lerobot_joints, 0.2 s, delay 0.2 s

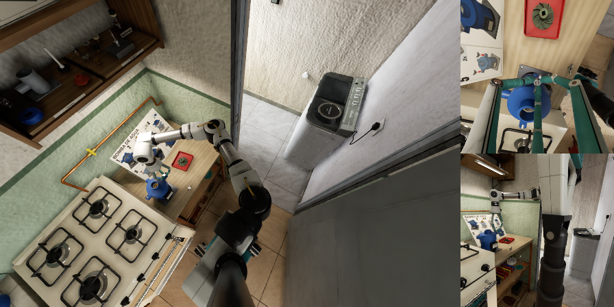R joints 79 32 -89 79 -98 83 53, 571 -98 959, -1 0 -100, -100 10 1, 11, tips 0 -12 199, 10 6 199, -9 7 199. Torso joints 476. Base. Camera 18 -58 1981, 28 -36 -89, -78 -62 0
{"j1.pos": 78.7, "j2.pos": 32.0, "j3.pos": -88.9, "j4.pos": 79.2, "j5.pos": -98.5, "j6.pos": 83.4, "j7.pos": 53.1, "grip.pos": 6, "thumb_x.pos": 0.0, "thumb_y.pos": -12.0, "thumb_z.pos": 199.0, "index_x.pos": 10.1, "index_y.pos": 6.4, "index_z.pos": 199.0, "middle_x.pos": -8.9, "middle_y.pos": 7.2, "middle_z.pos": 198.8, "t1.pos": 475.9, "forward.pos": 0.0, "left.pos": 0.0, "turn_left.pos": 0.0}

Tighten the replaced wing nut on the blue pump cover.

{"j1.pos": 78.8, "j2.pos": 31.9, "j3.pos": -88.9, "j4.pos": 79.2, "j5.pos": -98.8, "j6.pos": 83.5, "j7.pos": 55.6, "grip.pos": 0, "thumb_x.pos": 1.0, "thumb_y.pos": 3.0, "thumb_z.pos": 193.0, "index_x.pos": -10.2, "index_y.pos": -5.2, "index_z.pos": 189.9, "middle_x.pos": 7.1, "middle_y.pos": -8.8, "middle_z.pos": 189.8, "t1.pos": 475.9, "forward.pos": 0.1, "left.pos": -0.2, "turn_left.pos": 0.0}
